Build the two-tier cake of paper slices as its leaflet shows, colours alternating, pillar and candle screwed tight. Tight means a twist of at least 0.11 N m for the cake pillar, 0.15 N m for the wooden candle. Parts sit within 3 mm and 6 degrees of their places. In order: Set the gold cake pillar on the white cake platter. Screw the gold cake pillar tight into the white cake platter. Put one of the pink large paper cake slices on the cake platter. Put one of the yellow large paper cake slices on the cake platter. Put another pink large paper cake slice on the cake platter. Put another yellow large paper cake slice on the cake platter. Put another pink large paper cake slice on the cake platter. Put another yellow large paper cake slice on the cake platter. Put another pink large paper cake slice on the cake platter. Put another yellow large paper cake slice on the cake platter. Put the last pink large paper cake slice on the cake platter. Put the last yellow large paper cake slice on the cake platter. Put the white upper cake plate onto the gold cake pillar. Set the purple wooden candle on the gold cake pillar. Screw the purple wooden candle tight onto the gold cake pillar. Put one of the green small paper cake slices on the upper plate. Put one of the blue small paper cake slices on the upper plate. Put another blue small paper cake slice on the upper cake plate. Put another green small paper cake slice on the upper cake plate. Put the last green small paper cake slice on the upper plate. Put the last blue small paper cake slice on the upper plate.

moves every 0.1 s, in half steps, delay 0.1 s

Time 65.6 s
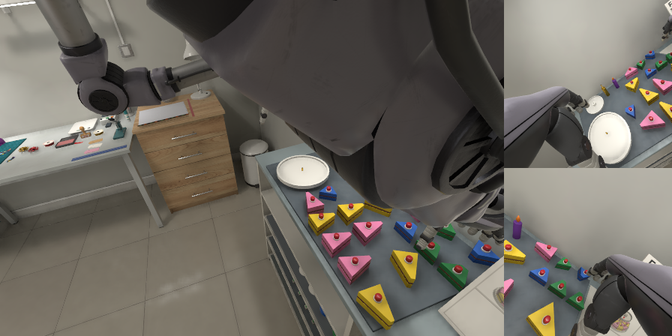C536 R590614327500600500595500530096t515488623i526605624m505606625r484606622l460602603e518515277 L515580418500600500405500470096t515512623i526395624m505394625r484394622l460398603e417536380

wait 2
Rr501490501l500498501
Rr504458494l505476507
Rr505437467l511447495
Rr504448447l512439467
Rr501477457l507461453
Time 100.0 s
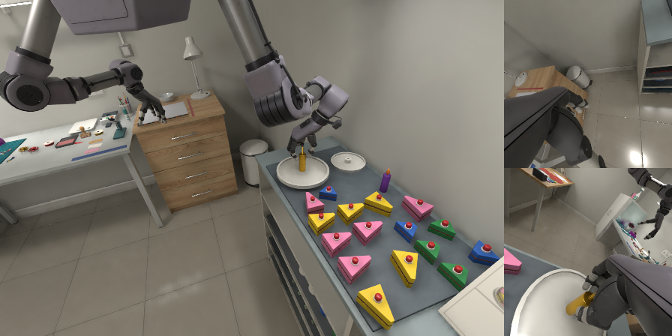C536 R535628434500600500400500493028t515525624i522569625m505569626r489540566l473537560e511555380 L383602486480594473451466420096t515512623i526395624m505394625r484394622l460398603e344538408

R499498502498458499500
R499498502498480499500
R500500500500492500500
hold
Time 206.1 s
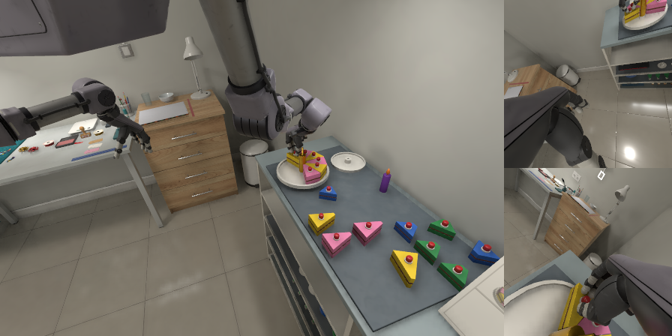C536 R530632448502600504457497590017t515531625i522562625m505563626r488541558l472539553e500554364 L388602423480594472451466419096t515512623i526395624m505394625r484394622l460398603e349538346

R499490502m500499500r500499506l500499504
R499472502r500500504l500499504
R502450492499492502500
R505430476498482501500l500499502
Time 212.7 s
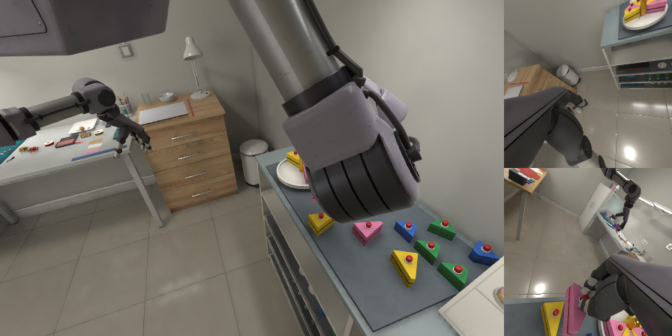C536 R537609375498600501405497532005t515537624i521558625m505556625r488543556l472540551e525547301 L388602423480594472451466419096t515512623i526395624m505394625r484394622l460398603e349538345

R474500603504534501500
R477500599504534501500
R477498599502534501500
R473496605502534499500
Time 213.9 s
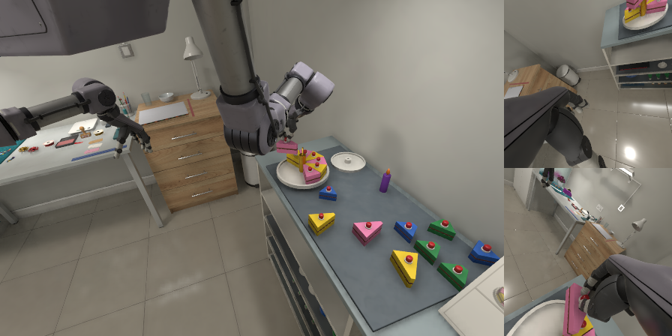C536 R521612441497600505432495573005t515537624i521558625m505556625r488543556l472540551e496557358 L388601423480594473451466419096t515512623i526395624m505394625r484394622l460398603e349538345

R500534508
R499522502
R500514500
R501510498
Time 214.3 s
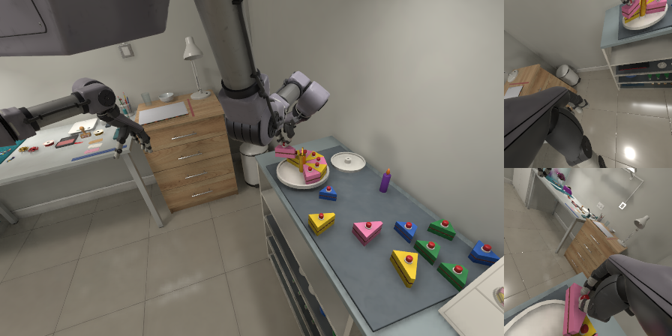C536 R520619445497600505432495573005t515537624i521558625m505556625r488543556l472540551e496556362 L388602423480594472451466419096t515512623i526395624m505394625r484394622l460398603e349538346

R501508498
hold
hold
Ri499493497m500495498l500501500
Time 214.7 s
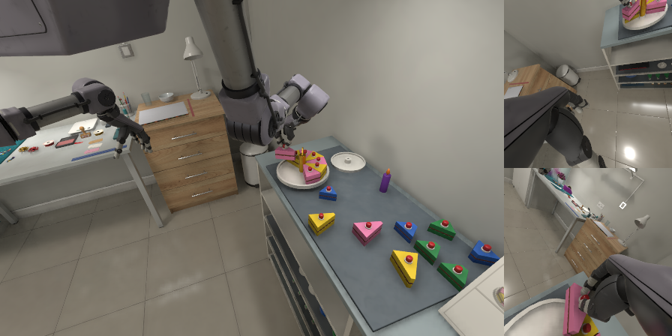C536 R520621444498600505432495573005t515537624i521558625m505556625r488543556l472540551e497556362 L388602423480594472451466419096t515512623i526395624m505394625r484394622l460398603e349538346

hold
R502506499500498500500
R505518497499494502500
R509528496498492501500
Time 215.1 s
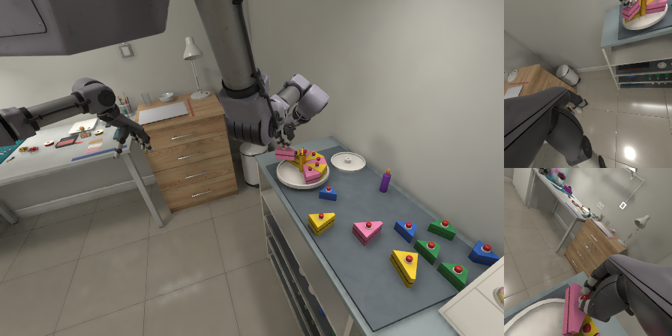C536 R520622444498600505431495572005t515537624i521557625m505556625r488543556l472541551e497555362 L388602423480594472451466419096t515512623i526395624m505394625r484394622l460398603e349538346

R512532495
R510530493
R508522494
R507514498
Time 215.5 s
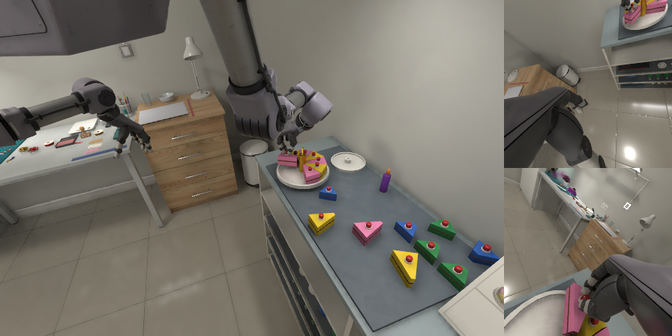C536 R522628443497600504429495570005t515537624i521557625m505556625r488543556l472541551e501554364 L388602423480594472451466419096t515512623i526395624m505394625r484394622l460398603e349538346

R504512501
R502512501
R501512502
hold
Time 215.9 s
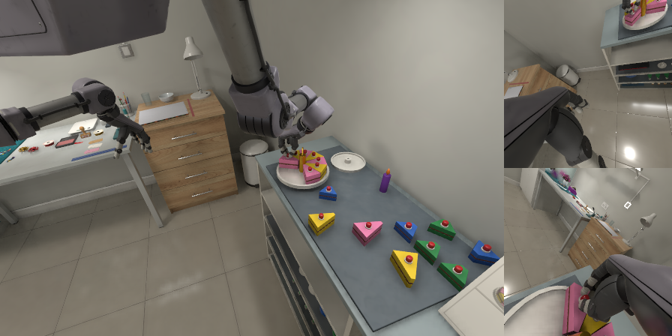C536 R523631443497600504429495570005t515537624i521557625m505556625r488543556l472541551e503553365 L388602423480594472451466419096t515512623i526395624m505394625r484394622l460398603e349538346

R499502502
hold
hold
hold
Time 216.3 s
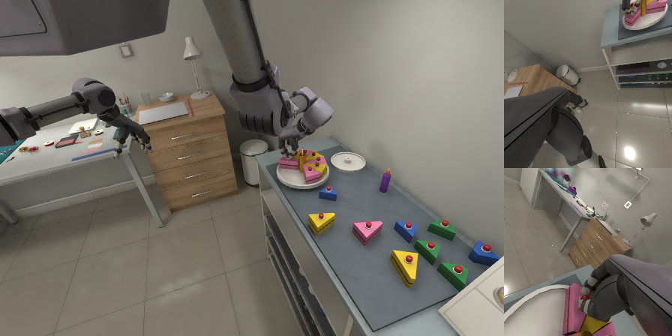C536 R523632443497600504429495570005t515536624i521557625m505556625r488543556l472541551e503553366 L388602423481594472451466419096t515512623i526395624m505394625r484394622l460398603e349538346

Rt501506498i500497499m500498499
Rt500501500i500499500m500499500
Rt500499500i500501500m500501500
hold
Rt500499500i500501500m500502500
Ri500501500
Rt500497500i500504500m500504500
Rt500496500m500504500
Rt500498500i500502500r500500501l500500501
Rm500502500r500499505l500499504
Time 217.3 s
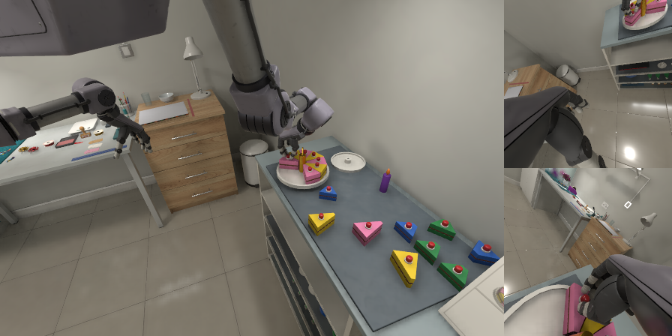C536 R523632443497600504429495570015t515532624i522562625m505561625r488543556l472541551e503553366 L388602423481594472451466419096t515512623i526395624m505394625r484394622l460398603e349538346

R500490500l501497505
R501472498r500499505l501498506
R505454491500508500500r500499505l500498505
R513438477500524500500r500499505
